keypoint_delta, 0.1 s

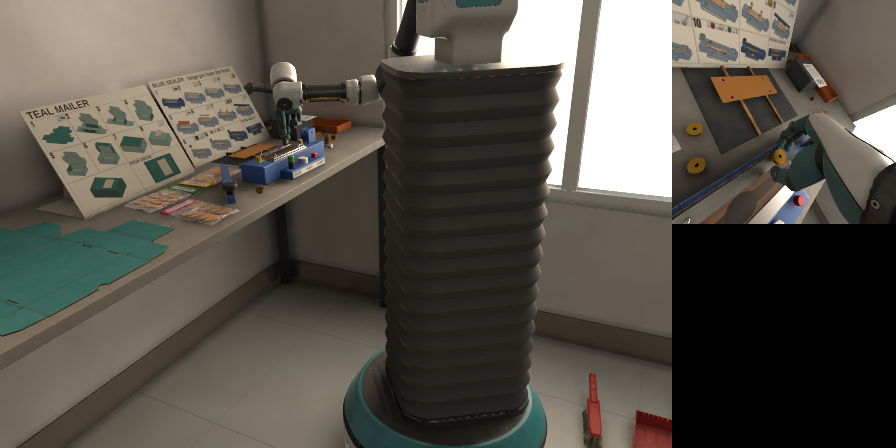R -178 409 1701, -1 100 -1, -3 1 100, 30, tips 15 24 125, 24 69 126, 7 69 125, -10 40 66, -21 39 59. Base. Camera 1277, -2 38 92, 100 5 0

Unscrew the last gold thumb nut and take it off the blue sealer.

R498500499490501523517500478t501511498i499492499m499494499r500500500l500500500 B500500500
